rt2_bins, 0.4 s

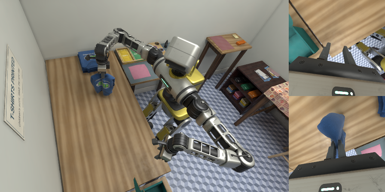R 380 -292 211, -1 -1 -100, -38 -93 1, 9. L 304 296 174, 16 -20 -97, -77 -64 0, 40. Base. Camera 626 462 1028, -40 -48 -78, -86 48 15

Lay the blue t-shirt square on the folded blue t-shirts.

0 127 96 128 129 128 150 243 128 128 128 128 128 128 161 128 128 128
